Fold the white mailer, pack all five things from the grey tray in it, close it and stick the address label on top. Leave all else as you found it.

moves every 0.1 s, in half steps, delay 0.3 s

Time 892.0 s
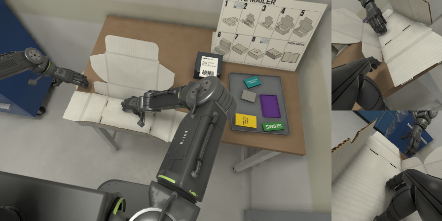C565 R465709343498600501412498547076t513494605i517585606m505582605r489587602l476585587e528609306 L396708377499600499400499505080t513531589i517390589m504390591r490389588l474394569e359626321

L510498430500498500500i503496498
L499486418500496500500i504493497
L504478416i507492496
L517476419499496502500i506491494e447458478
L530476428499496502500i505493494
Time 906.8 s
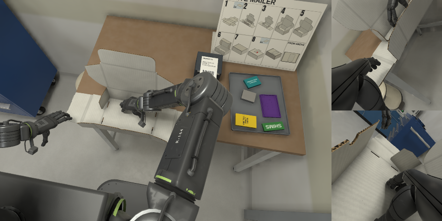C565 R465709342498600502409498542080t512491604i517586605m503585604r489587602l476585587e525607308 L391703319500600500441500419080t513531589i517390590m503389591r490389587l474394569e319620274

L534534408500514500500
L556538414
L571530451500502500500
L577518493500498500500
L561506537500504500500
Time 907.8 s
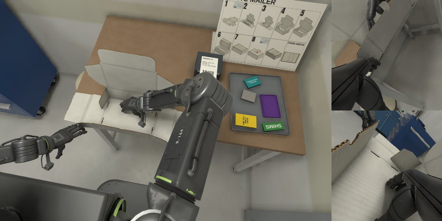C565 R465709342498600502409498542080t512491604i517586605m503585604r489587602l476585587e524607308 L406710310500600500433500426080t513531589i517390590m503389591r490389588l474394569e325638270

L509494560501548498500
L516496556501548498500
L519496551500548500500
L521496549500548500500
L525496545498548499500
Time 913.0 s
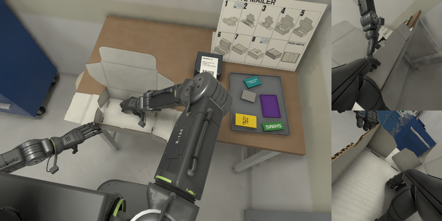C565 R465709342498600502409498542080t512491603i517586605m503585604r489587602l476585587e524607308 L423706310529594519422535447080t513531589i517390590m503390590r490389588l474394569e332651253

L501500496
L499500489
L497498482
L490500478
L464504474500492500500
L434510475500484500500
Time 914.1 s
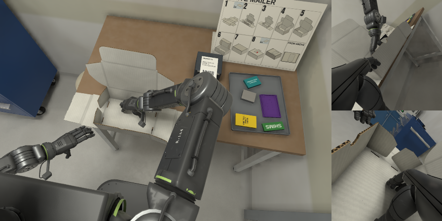C565 R465709342498600502409498542080t512491603i517586605m503585604r489587602l476585587e524607308 L411707305528594522428535441080t513531589i517390590m503390590r489389588l474394569e328643241

L416544530500468500500
L441534523500476500500
L467518514
hold
hold
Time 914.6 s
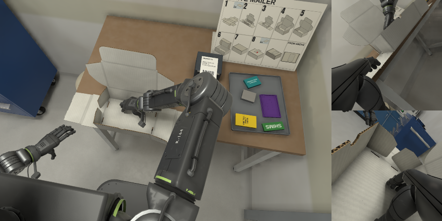C565 R465709342498600502409498542080t512491603i517586605m503585604r489587602l476585587e524607308 L392715310522594527442535426080t513531589i517390590m503390590r489389588l474394569e330642233

hold
hold
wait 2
L503500503
hold
hold
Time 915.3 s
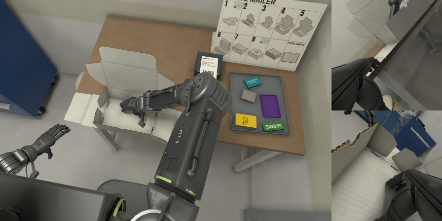C565 R465709342498600502409498542080t512491603i517586605m503585604r489587602l476585587e524607308 L389717311521594528445535424080t513531589i517390590m503390590r489389588l474394569e330643232

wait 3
Le505506494
L502500501
Le513510485
hold
Le518512479
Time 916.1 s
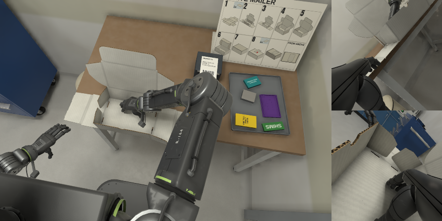C565 R465709342498600502409498542080t512491603i517586605m503585604r489587602l476585587e524607308 L389717311521594528445535424080t513531589i517390590m503390590r489389588l474394569e331643232

L503512500503498500500
L506536500507492498500
L510554506510488495500
L514558520510488495500
L518544537508490497500
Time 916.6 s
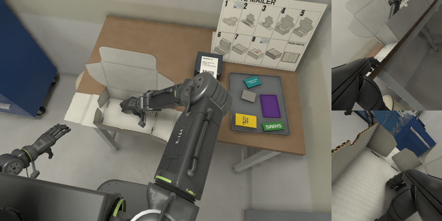C565 R465709342498600502409498542080t512491603i517586605m503585604r489587602l476585587e524607308 L389718311521593529446536424080t513531589i517390590m503390590r489389588l474394569e334646229

L517522554
L514496554500498500500
L506470536496500502500
L500448516492504506500e522506469
L496432507491510508500e505494473
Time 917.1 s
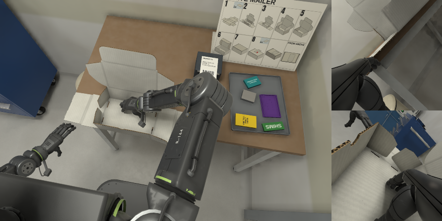C565 R465709342498600502409498542080t512491603i517586605m503585604r489587602l476585587e524607308 L392726318521591535452541423080t513531589i517390590m503390590r489389588l474394569e340655234

L495426509488520511500e476476503
L494430510488530511500m499497499e438454544
L493434515488538508500m500499500e414432579
L493438515489542506500e404414602
L498440517492544506500e411402619
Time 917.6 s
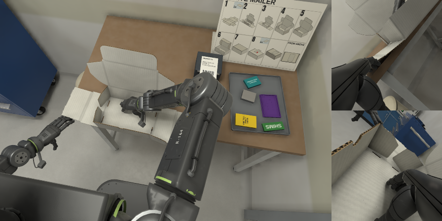C565 R465709342498600502409498542080t512492604i517586605m501586604r489587602l476585587e524607308 L391714321519594528443534425080t513531589i517390590m503389591r489390588l474395570e338652232

L506442521493544505500r501498498e427400627
L511448528493544505500l499499498e450414620
L514452533493544505500
L516454537496544505500r500498498
L520458538497546503500r499500500
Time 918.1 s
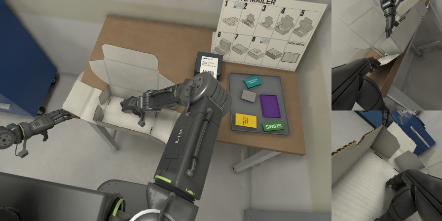C565 R465709342499600502410498543080t512492604i517586605m500586604r489587602l476585587e525607308 L391702324522596516422527444080t513531589i517390590m504389591r490390588l474395571e322634254

L519466533500540500500l500499498
L514478520
hold
hold
hold
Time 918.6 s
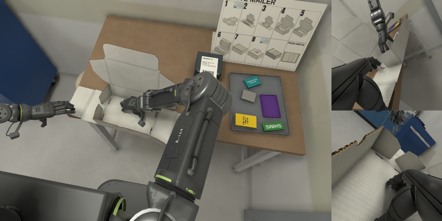C565 R465709343499600502409498542080t512492604i517586605m501587604r489587602l476585587e525607308 L394695331523597508408525468080t513531589i517390590m504389591r489389587l475396572e322634266

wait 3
L501500498
hold
hold
L518486510502510501500t500495504i500505504m500505504r500505505l502505506
L534472522502520501500t500490508i500510508m500511508r500511509l502510510
L549462532500526500500t500489508i500511508m500512509r500512509l501511510
L555458534500530497500t500492506i500511508m500512508r500513508l500511508
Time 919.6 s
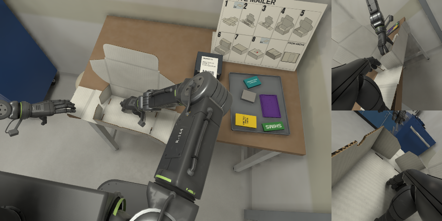C565 R465709342499600502409498542080t512492604i517586605m501587604r489587602l476585587e525607308 L394694331524597508408525470080t513530590i517391591m504390592r489390588l475398573e323635266

L556458533501530496500t500495503i500511507m500512507r500513507l500510506
L559458530501530496500t500497502i500511506m500512505r500512505l500510505
L560458525501530496500t500495502i500513504m500512502r500511502l500510505
L561458524500530494500t500494503i500512502m500511500r500511500l500505502
L560460522499532492500t500492503i500509500m500512500r500512500l500503501
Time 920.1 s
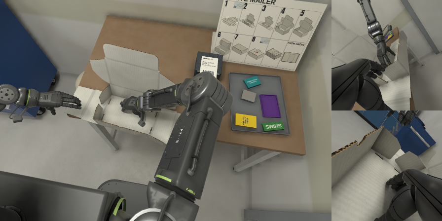C565 R465709342499600502409498542080t512492604i517586605m501587604r489587602l476585587e525607308 L405686338526596503404526490080t513518599i517409603m504410605r489410602l477418589e330643277

L558462521501532490500t500490503i500505500m500506500r500505500
L562472517499528486500t500490502i500505500m500506500r500505500
L567484510499520483500t500493501i500505500e549518545
L572500502497512479500t500493500e539516531
L571514495497504476500t500494500e535522514
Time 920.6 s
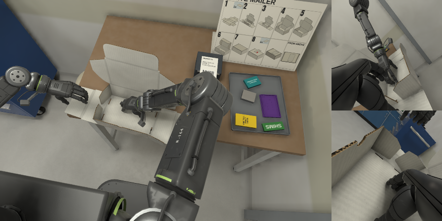C565 R465709343499600502409498542080t512492604i517586605m501587604r489587602l476585587e525607308 L417678343532595497406532511068t513505604i517424605m504425605r489424602l477425591e340649290

L565528492497500473500t500494500e537534500
L555542492495500475500t500494500i500503500m500501500
L543554492495500478500t500497500i501500500m500500501
L534560495499500483500i500499500
L523552498500500497500m500499500
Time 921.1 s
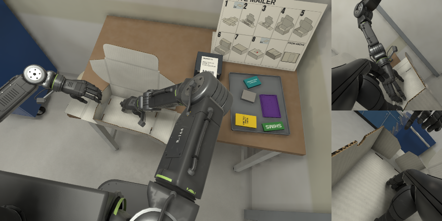C565 R465709342499600502409498542080t512492604i517586605m501587604r489587602l476585587e525607308 L431682342547588492413547515055t513495604i517428605m504427605r489426602l477425592e348654293

L513538500504500511500i500499500
L507524501505498525500
L506518500505498531500
L507512498505500534500
L510510498507500532500
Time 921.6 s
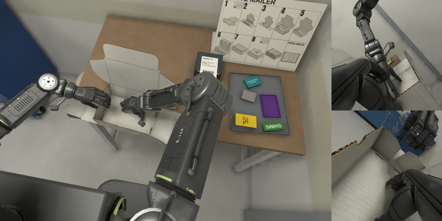C565 R465709342499600502409498542080t512492604i517586605m501587604r489587602l476585587e525607308 L436691342548588492414548515055t513494604i518427605m504426605r489426602l477425592e354658292

R504518493 L508504499506500524500
hold
hold
L501500498
hold
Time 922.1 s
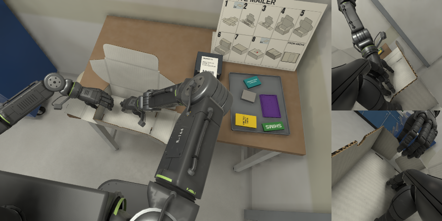C565 R465709342499600502409498542080t512492604i517586605m501587604r489587602l476585587e525607308 L436693342530595496406530516055t513494604i518427605m504426605r489426602l477425592e353656296

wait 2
L488498516
L478496534500502500500
L480496551
L490498557
L506498558
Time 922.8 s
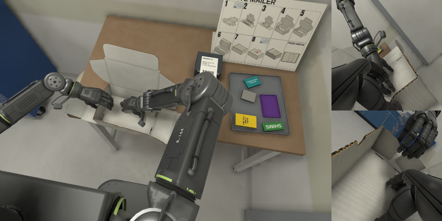C565 R465709342499600502409498542080t512492604i517586605m501587604r489587602l476585587e525607308 L435693344529595496406530516055t513494604i518427605m504426605r489426602l477425592e354655297

L519498551
L534498534500500500500
L544498514
L552500497500500497500
L552500492
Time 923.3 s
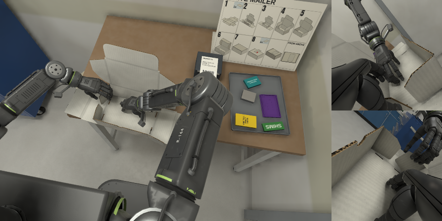C565 R465709342499600502409498542080t512492604i517586605m501587604r489587602l476585587e525607308 L435693355530595495406530517055t513494604i518427605m504426605r489426602l477425592e361654303

L539500491
L515498497
L468492504502500504500
L420486510501498508500
L387482519501492514500e427466490
